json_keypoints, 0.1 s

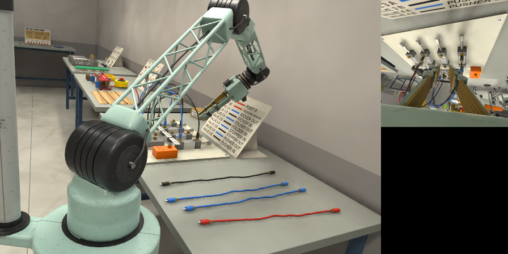R 852 -253 169, -3 67 -74, -99 -14 -9, 30. Base. Camera -617 -176 534, 96 -1 -29, 3 -99 13
{"arm": {"points": [855.9, -333.4, 257.7, 876.6, -249.1, 171.2, 827.6, -256.1, 166.9]}, "base": [0.0, 0.0, 0.000]}

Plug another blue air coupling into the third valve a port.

{"arm": {"points": [802.5, -348.9, 258.0, 816.0, -265.5, 169.3, 767.2, -275.1, 166.8]}}
